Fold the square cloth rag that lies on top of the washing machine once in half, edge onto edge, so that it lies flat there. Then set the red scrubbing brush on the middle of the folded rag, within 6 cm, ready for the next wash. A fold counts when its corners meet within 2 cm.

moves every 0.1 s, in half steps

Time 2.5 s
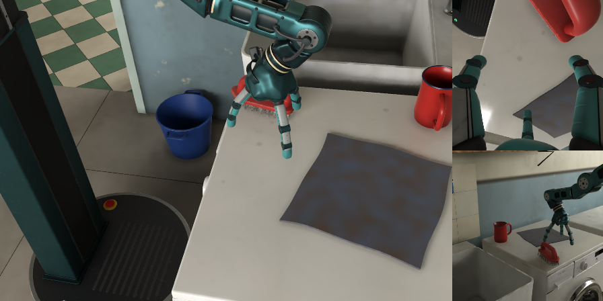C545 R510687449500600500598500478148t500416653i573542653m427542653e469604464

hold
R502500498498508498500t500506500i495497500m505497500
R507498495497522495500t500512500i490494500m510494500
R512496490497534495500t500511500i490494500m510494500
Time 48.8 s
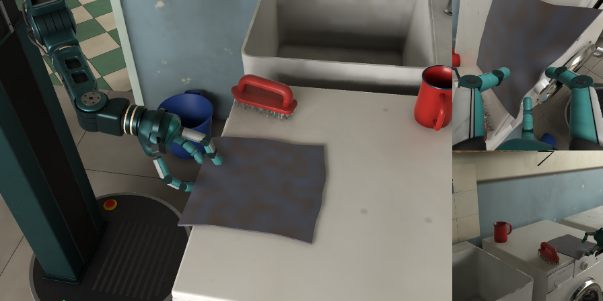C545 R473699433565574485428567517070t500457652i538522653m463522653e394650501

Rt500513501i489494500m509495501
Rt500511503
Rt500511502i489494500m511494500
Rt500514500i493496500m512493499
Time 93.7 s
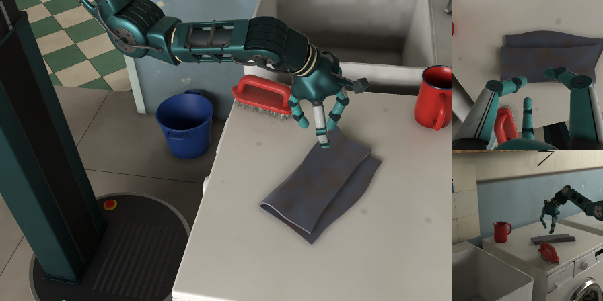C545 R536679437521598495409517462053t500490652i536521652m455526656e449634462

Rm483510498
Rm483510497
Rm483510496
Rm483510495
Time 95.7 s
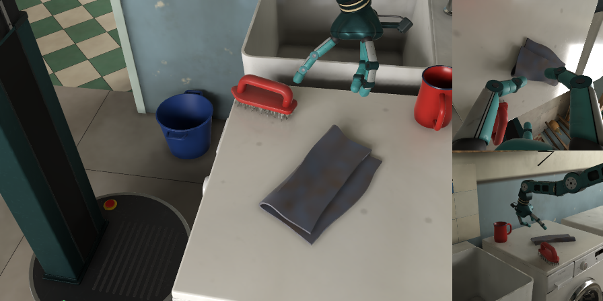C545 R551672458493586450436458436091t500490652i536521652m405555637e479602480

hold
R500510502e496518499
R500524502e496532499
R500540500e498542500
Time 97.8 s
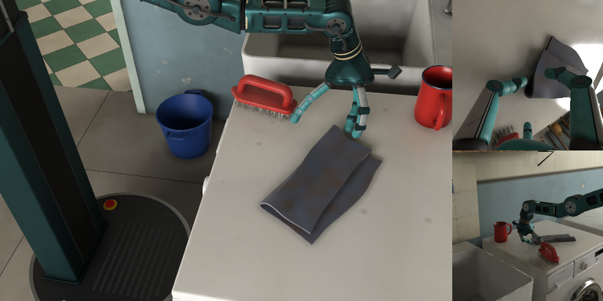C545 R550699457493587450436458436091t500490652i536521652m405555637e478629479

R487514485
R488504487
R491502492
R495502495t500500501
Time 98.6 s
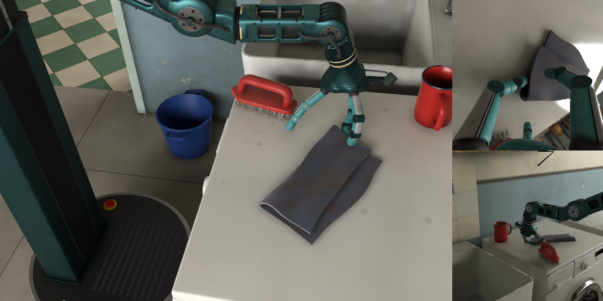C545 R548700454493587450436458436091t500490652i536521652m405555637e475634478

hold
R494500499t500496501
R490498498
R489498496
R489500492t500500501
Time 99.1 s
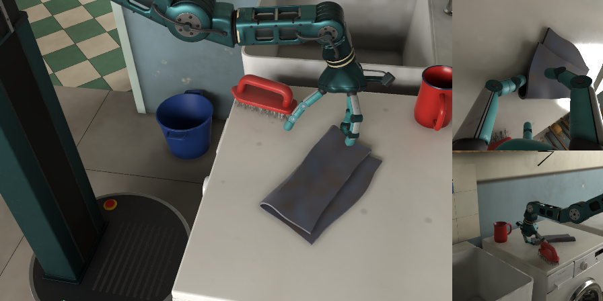C545 R546700453493587450435458436093t500487653i536521652m405555637e473637478

R490500490t500503500
R492498488t500505499
R498498489
R504496493t500501499
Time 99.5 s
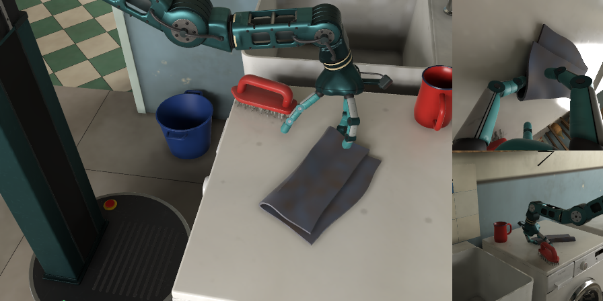C545 R545700451493587450436458436090t500491653i536521652m405555637e472639477

R505496495t500499500
R503496496
Rt500499500
hold
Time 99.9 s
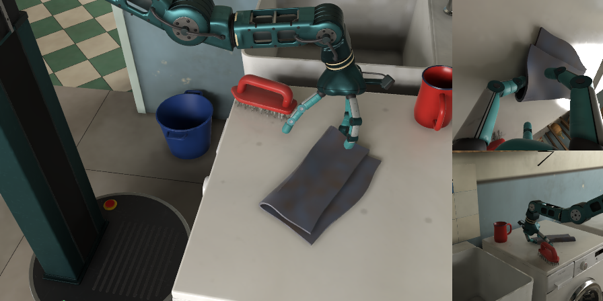C545 R545699450493587450436458436091t500490652i536521652m405555637e472638476

hold
R501500494
R500500488
R503498486500500498500
R505498487498500498500
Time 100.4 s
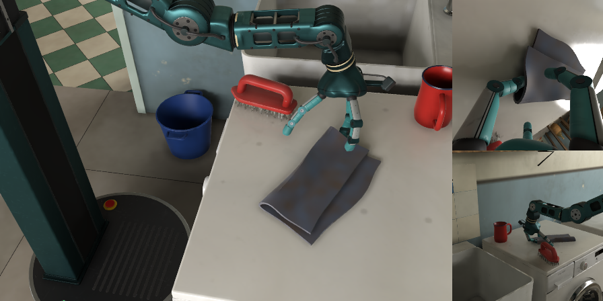C545 R546699448494587450435458436091t500490652i536521652m405555637e473637475

R506498489496500497500
R506500489497500495500
R506500491
R506500493498500498500
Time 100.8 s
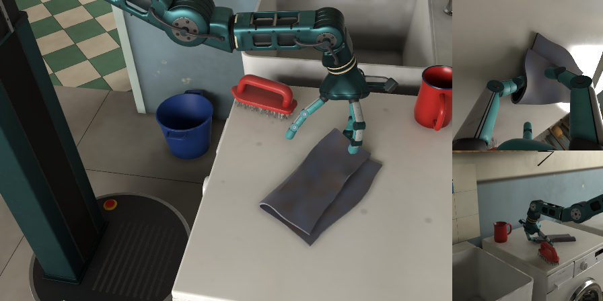C545 R547699446496586449434459437091t500490652i536521652m405555637e473637475

R505498495
R503498496498498498500
hold
hold
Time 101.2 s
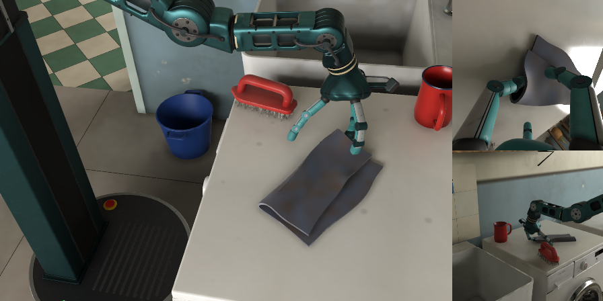C545 R548698445497585448434459437091t500490652i536521652m405555637e473637474

R500500498
hold
R500500500
R498500502
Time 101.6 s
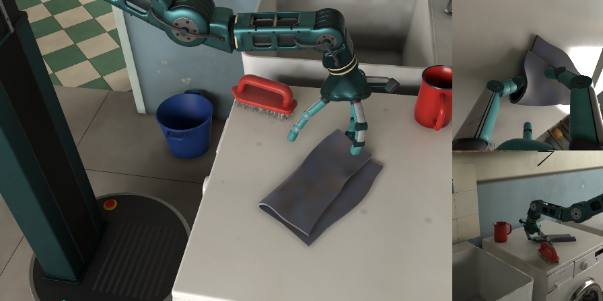C545 R548698445497585448434459437091t500490652i536521652m405555637e473637474

R489504506504498503500
R477506512507494508500
R467504512510486512500
R461502510511478515500
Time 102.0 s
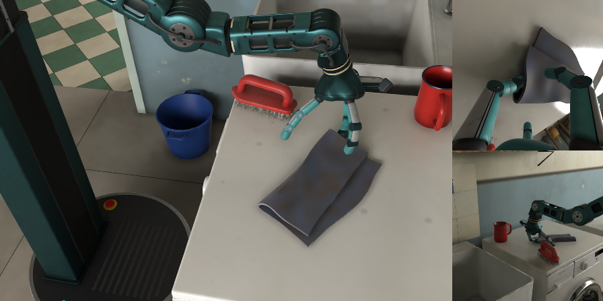C545 R543699447496587451440459431091t500490652i536521652m405555637e470640474

R456502505510474519500
R454500503510474519500
R457500501512474519500
R459500502512478519500
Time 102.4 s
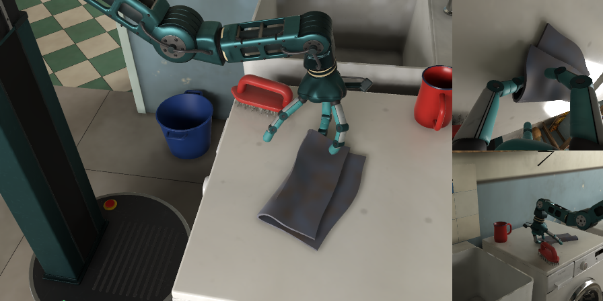C545 R534700448493590458460459418091t500490652i536521652m405555637e466645472

R477500512511488517500
R497498524512500511500
R512486523516512501500
R518472514522524494500
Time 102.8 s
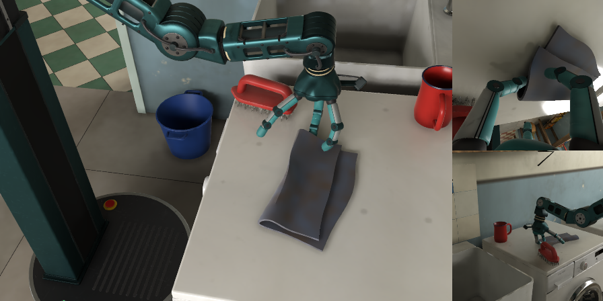C545 R532699452488593467465465413091t500490652i536521652m405555637e468642471

R514462501522530490500
R510460490523532488500
R506464481517536485500
R503468474512538482500
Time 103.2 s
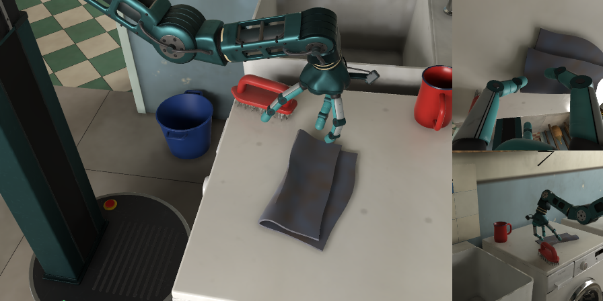C545 R534691451490598484442482421091t500490652i536521652m405555637e468641465

R500472469510538482500
R499474467508538481500
R501474467508534483500
R499478473507528487500
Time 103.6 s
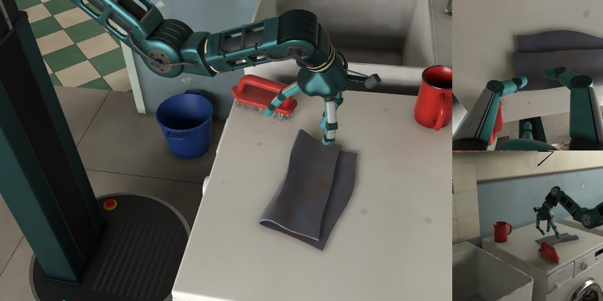C545 R535685444501600492421496439091t500490652i536521652m405555637e462646462

R499486484504518493500
R500496492501510496500
R500498498
R500500500500500500500
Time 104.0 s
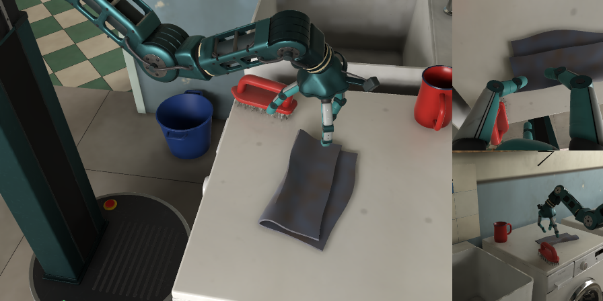C545 R535683442504600494415500447091t500490652i536521652m405555637e460647461

hold
hold
Rt500489500i494497500m505497505
Rt500491498m512493509
Rt500490499m515491511
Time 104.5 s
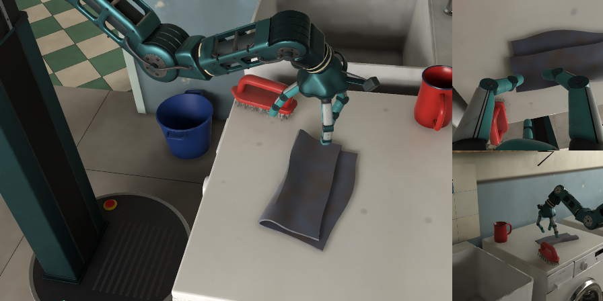C545 R535683442504600494416500446087t500482651i532518652m412551644e460647461

Rt500486500m516491509
Rt500484501m516491508
Rm517490507
Rm517490506
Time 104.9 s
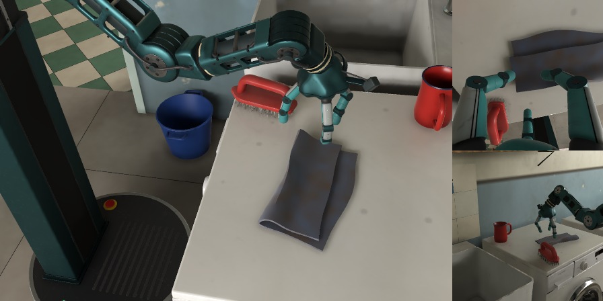C545 R535683442504600494416500446082t500466652i531518652m432539654e460647461

Rm517490504
Rm517490503
Rm517490502
Rm516491500
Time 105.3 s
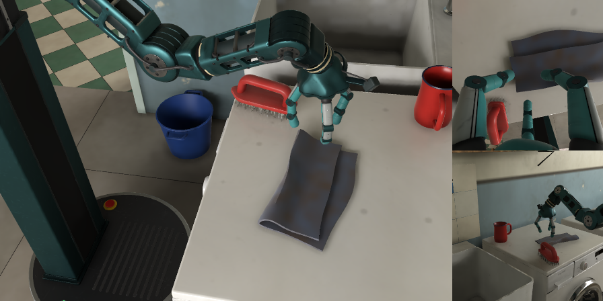C545 R535683442504600494416500446067t500465652i531518652m453527657e460647461

Rm512493499
R500498498500502500500m509495498
R506496491495512503500m507496498
R512492482492524509500m506496497
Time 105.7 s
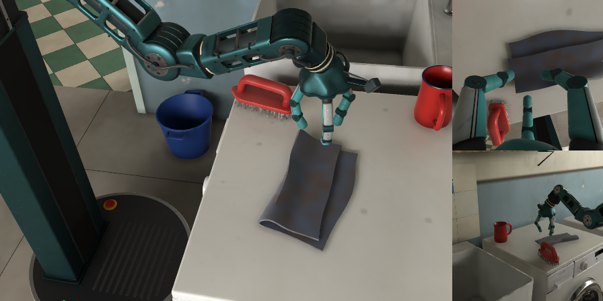C545 R536682441502600492413498452058t500465652i531518652m465520655e461647461

R515490477490532510500m506497497
R518488471487538512500
R519488469485542513500
R519486467485542513500
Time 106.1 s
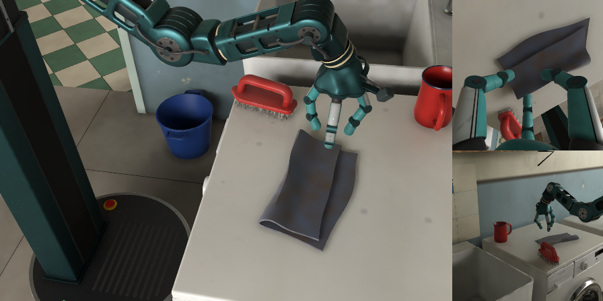C545 R539680434488598484403485480054t500465652i531518652m469518653e468639461

R519488469485538511500
R518488471486536509500
R515490477488530508500
R510492482491522506500
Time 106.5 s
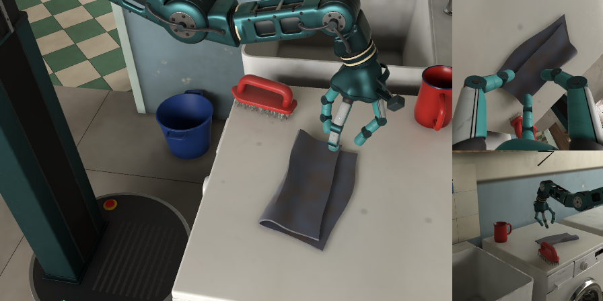C545 R542678428477595480403477505054t500465652i531518652m469518653e475627461

R506496491495512503500
R502498498
hold
hold
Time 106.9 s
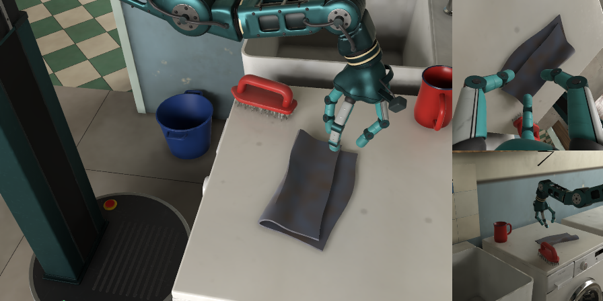C545 R542677427475595480403477509054t500465652i531518652m469518653e477623461

hold
R500510500e500510500
R500526500e500528500
R500542500e500542500
R500550500e500546500
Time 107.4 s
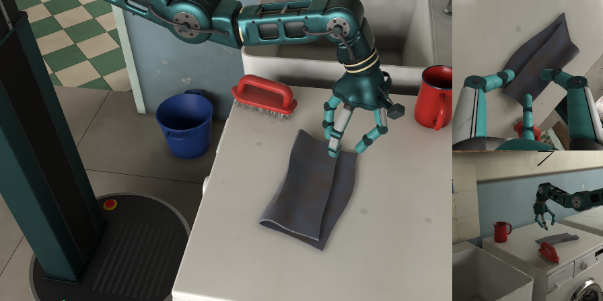C545 R542682427475595480403477509054t500465652i531518652m469518653e477628461

R500550500e500544500
R500546500e500544500
R500532500e500542500
R500514500
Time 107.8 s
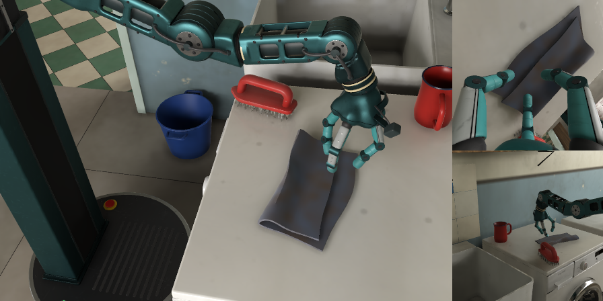C545 R542692427475595480403477509054t500465652i531518652m469518653e477638461

hold
hold
hold
hold
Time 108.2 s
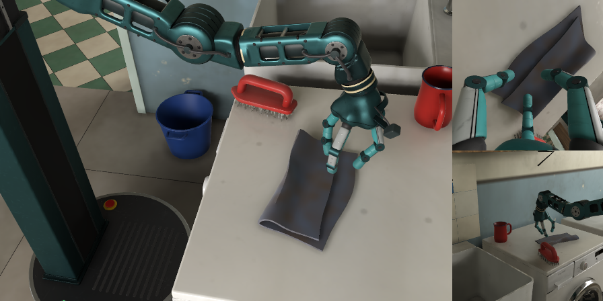C545 R542692427475595480403477509054t500465652i531518652m469518653e477638461

R500510500i499499500m502499500
R500520500i499500500m501500500
R500522500
R500518500
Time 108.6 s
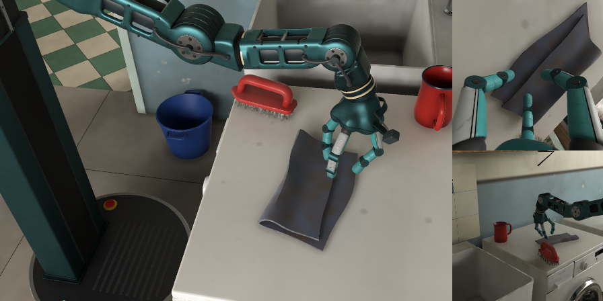C545 R542696427475595480403477509053t500465652i530517652m470517653e477638461

R500510500
R500506500
hold
hold
hold
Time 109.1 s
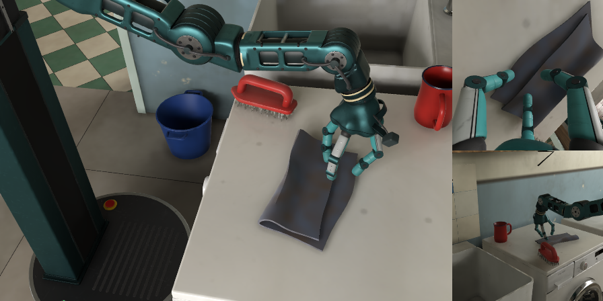C545 R542697427475595480403477509053t500465652i530517652m470517653e477639461

R498504500
R498508500
R498510500
R500508502
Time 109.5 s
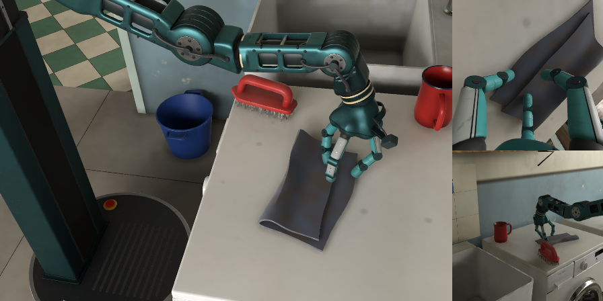C545 R542698427475595480403477509053t500465652i530517652m470517653e477639461

R500506502
R498506502t500500501
hold
hold
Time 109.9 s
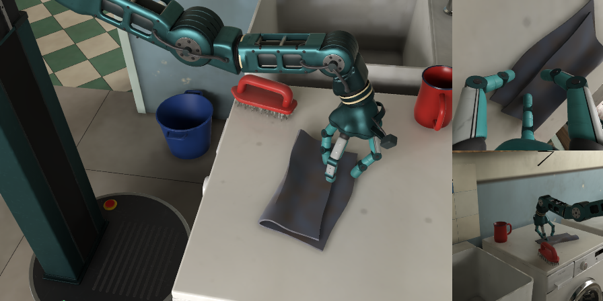C545 R542699427476595479403477509052t500466652i530517652m470517652e476640462

hold
R498498500m499501500
R498494500
R500494500
hold
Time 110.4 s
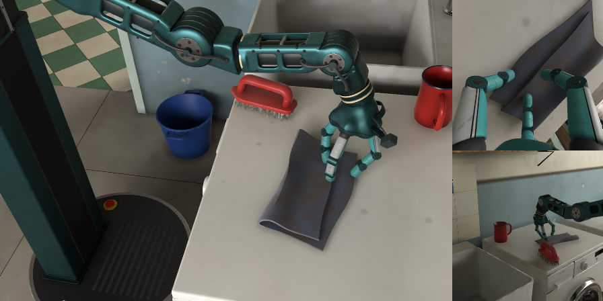C545 R542698427475595480403477509053t500465653i530517652m470518652e476640461

hold
hold
R506500493509500496500t500496500i504502500m497502500
R509500488516502493500
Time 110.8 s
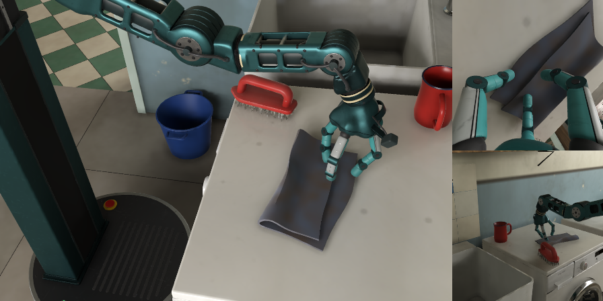C545 R543698427476595482403478508055t500464653i530518652m469518652e477639460

R504500489511502494500
hold
R500504500
R502506502
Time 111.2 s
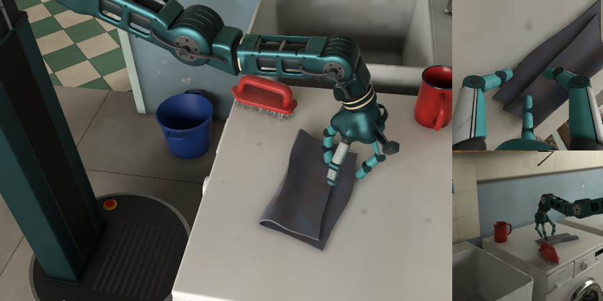C545 R543698426479597487402480508061t500461653i534519652m466519652e477637458

R502508500
R500506500
hold
R500502500502500500500
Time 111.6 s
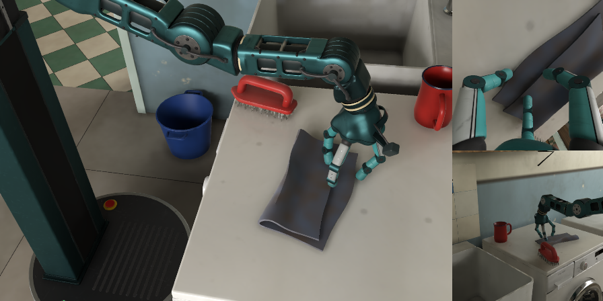C545 R543699426479597487402480508061t500461653i534519652m466519652e477636458

R500502500
Rm499500500
hold
R500500500498500498500
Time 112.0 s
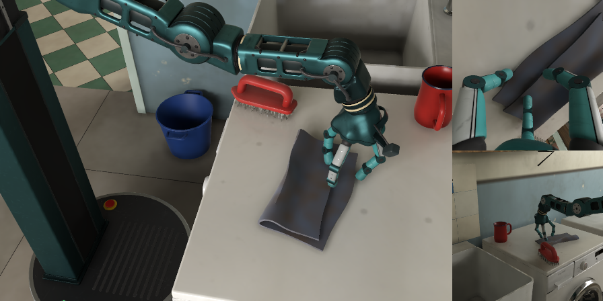C545 R543699426479597488402479508061t500461653i534519652m466519652e477636458

R500500500497500495500t500499499
R498502502496500497500
hold
hold
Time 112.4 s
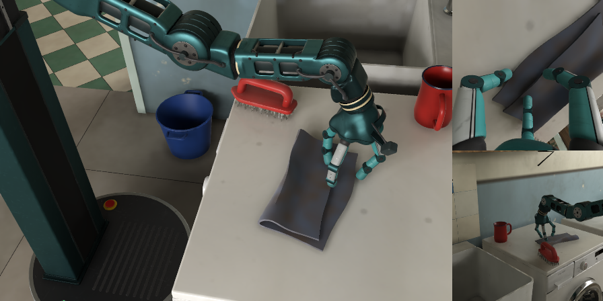C545 R543699426481597486402482508062t500460652i534519652m466519652e475640459

Rt500500501
R500500500t500502501i498499500m501499501
R497500504t500507500i493496500m507496500
R494500507498500502500t500512500i490494500m510494500
R492502507497500504500t500513500i490494500m510494500
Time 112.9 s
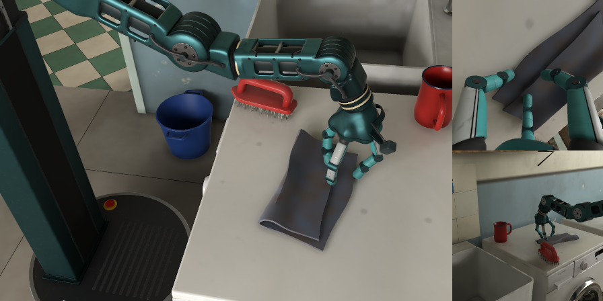C545 R543699427480597486402481508049t500467653i528516653m471517652e475641459

R492502507499500504500t500512500i490494500m510494500
R492502509499498504500t500513500i489494500m510494500
R490502508499498504500t500508500i490494500m510494500
R490502508499500506500t500511495i487492493m513492494
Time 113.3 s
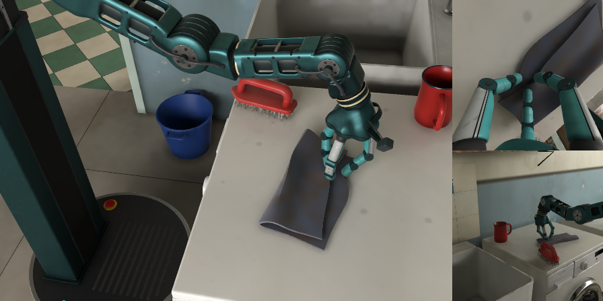C545 R541699428478596484403479508024t500481653i518511654m482510653e474643461

R490504508499500506500t500521489i474485483m525485484
R492502509499500504500t500526485i469482477m529483478
R492500507499500504500t500518490i479488484m521488484
R492500507499500506500i480489486m519489486
